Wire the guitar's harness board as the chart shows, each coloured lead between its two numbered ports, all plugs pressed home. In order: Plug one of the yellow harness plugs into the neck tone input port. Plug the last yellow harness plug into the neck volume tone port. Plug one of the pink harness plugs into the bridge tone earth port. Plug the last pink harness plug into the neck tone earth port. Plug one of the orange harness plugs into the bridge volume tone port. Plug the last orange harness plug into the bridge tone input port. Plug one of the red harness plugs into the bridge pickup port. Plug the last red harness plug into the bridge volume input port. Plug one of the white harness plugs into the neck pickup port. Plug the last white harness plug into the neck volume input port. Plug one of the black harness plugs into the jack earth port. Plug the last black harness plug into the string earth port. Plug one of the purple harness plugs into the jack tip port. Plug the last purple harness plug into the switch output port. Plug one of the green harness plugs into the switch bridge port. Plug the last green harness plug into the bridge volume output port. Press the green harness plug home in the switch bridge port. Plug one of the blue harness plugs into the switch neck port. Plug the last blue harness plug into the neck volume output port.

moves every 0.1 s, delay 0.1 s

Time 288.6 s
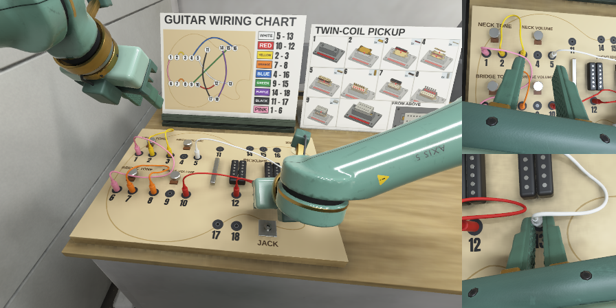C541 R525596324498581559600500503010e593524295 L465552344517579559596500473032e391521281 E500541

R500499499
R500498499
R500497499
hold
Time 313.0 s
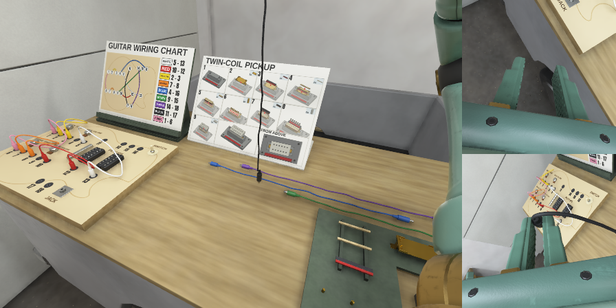C534 R500488348426543552567555550010e586520328 L401555295477579556592500538032e382524200 E462534

R460498488513497489500
R461498488513497490500
R465497488513497491500
R467497489512498492500
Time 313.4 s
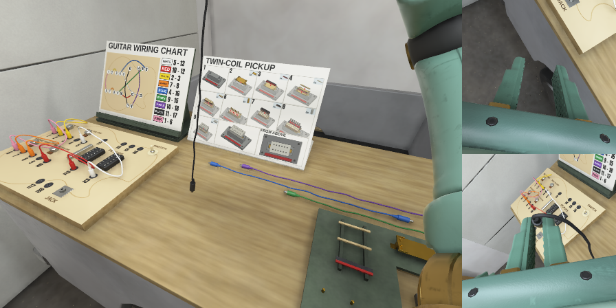C534 R482487343431544557572532562010e572510329 L401555295477579556592500538032e382524200 E462534

R471497490510498493500
R474498492509498494500
R478498493508498495500
R480498494507499495500
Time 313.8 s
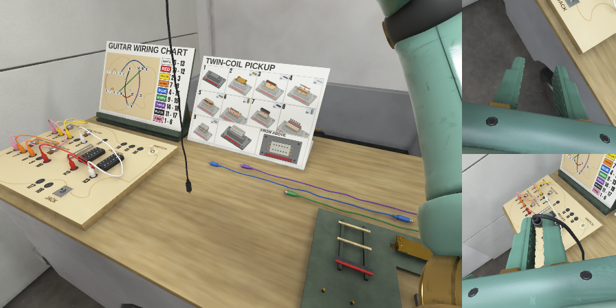C534 R469486339434543562573513568010e561503327 L401555295477579556592500538032e382524200 E462534

R484498494506499496500
R487498495505499497500
R491499497503499498500
R494499498502499499500
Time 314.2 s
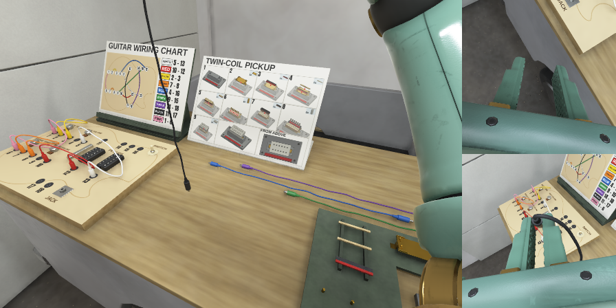C534 R461486337436541565572502569010e554499325 L402555295477579556592500538032e382524200 E462534

hold
hold
R501500499
hold
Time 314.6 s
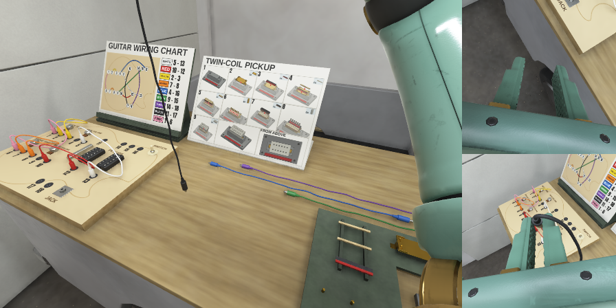C534 R460486337436541565571500570010e553499325 L402555295477579556593500538032e382524200 E462534

hold
hold
hold
hold
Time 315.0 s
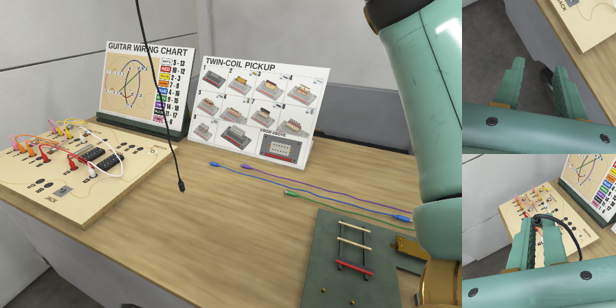C534 R460486337436541565571500570010e553499325 L401555295477579556593500538032e382524200 E462534

hold
hold
hold
hold
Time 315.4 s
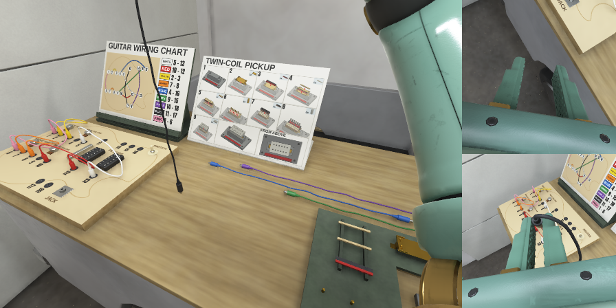C534 R460486337436541565571500570010e553499325 L401555295477579556592500538032e382524200 E462534

hold
hold
hold
hold
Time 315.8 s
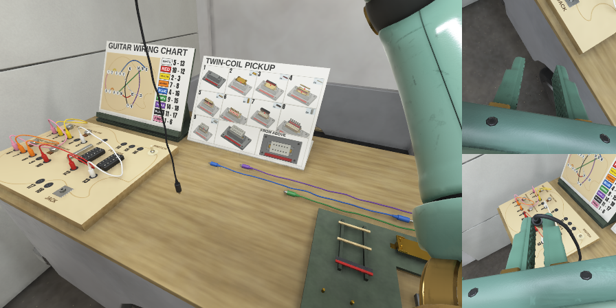C534 R460486337436541565571500570010e553499325 L401555295477579556592500538032e382524200 E462534

hold
hold
hold
hold
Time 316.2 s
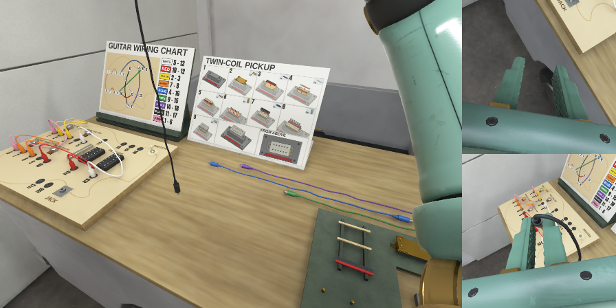C534 R460486337436541565571500570010e553499325 L401555295477579556592500538032e382524200 E462534

hold
hold
hold
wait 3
L504501501500501500500
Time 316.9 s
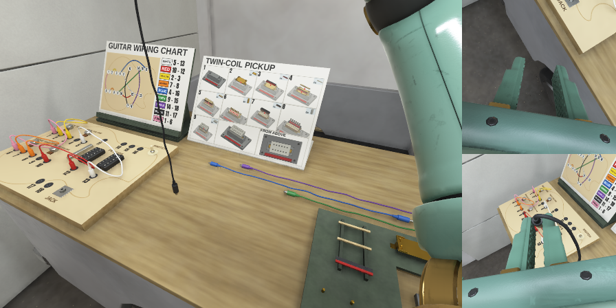C534 R460486337436541565571500570010e553499325 L401555295477579556592500538032e382524200 E462534

L508503504500503500505
L515506507500506500500
L521509510500508500503
L527512513499510500500
